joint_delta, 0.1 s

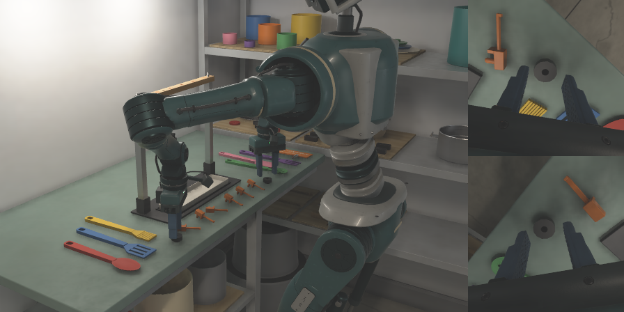R joints 71 55 -104 117 66 -70 -78, 350 -222 42, -1 -1 -100, 56 83 -1, 43. L joints 84 57 -122 115 68 -59 92, 356 256 34, 1 0 -100, -44 90 0, 43. Torso joints 438. Base. Camera -462 1265 694, 50 -80 -33, -84 -54 0

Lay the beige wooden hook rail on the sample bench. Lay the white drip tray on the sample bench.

R525491523517531463534500 L520491502493533484407500 B500500500
